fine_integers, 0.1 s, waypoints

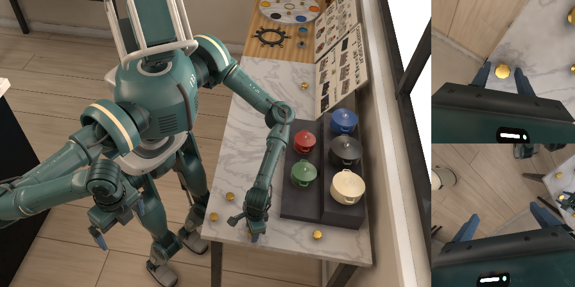R 275 -381 379, 0 0 -100, 0 100 0, 110. L 439 -14 22, 0 0 -100, -79 61 0, 52. Base. Camera 737 -598 1216, -41 52 -75, 78 63 1
27497,-38123,37941,-3,-31414,-6,11000,43881,-1367,2160,13802,-28196,6,5167,0,0,0

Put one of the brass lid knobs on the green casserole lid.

27486,-38132,37966,-3,-31414,-5,11000,43889,-1363,2179,13980,-28110,1,1167,-5,-17,-4
